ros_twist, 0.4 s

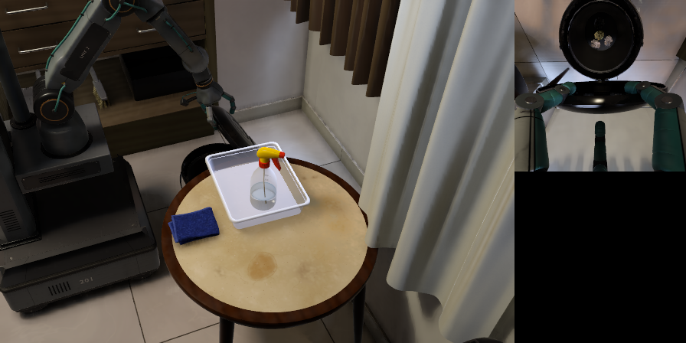R 572 -34 526, 27 -2 -96, 50 86 12, 81, tips 0 -49 146, 42 24 146, -42 24 146. Camera 131 -1451 1666, 28 67 -69, 93 -37 2

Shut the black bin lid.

twist: {linear: {x: -0.029, y: 0.000, z: -0.023}, angular: {x: 0.00, y: -0.01, z: 0.00}}
gripper: {position: 0.081}
thumb: {thumb_x: 0.000, thumb_y: 0.000, thumb_z: 0.000}
index: {index_x: 0.000, index_y: 0.000, index_z: 0.000}
middle: {middle_x: 0.000, middle_y: 0.000, middle_z: 0.000}
